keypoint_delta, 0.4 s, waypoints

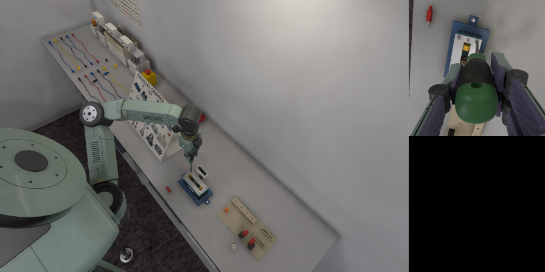R -33 863 534, 0 100 0, 58 1 82, 30. Base. Camera 1094, 2 81 59, 100 -3 0

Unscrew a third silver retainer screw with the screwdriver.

R500497500510501537492500463 B500500500
